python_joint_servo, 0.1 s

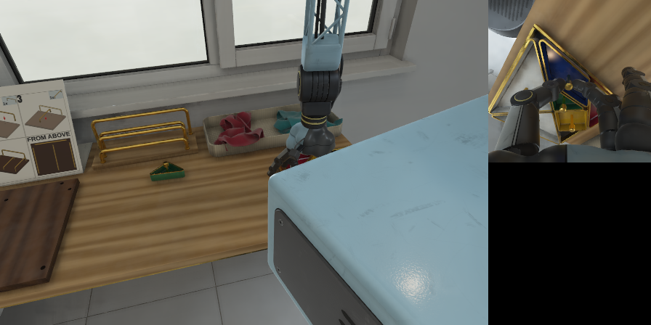R joints 14 64 -1 114 15 3 -53, 573 -136 61, 0 0 -100, 92 40 0, 9, tips 0 -19 175, 30 100 174, 0 13 177, -30 94 177. Torso joints 753. Camera 63 298 611, 72 -35 -60, -46 -89 -4
arm.servo_j([0.248, 1.110, -0.013, 1.985, 0.259, 0.049, -0.926])
arm.gripper.move(0.009)
arm.move_thumb(0.000, -0.019, 0.175)
arm.move_index(0.030, 0.100, 0.174)
arm.move_middle(0.000, 0.013, 0.177)
arm.move_ring(-0.030, 0.094, 0.177)
torso.move(0.753)

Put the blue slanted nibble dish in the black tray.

arm.servo_j([0.248, 1.111, -0.013, 1.986, 0.259, 0.046, -0.926])
arm.gripper.move(0.000)
arm.move_thumb(0.000, -0.005, 0.170)
arm.move_index(0.030, 0.100, 0.175)
arm.move_middle(0.000, -0.007, 0.168)
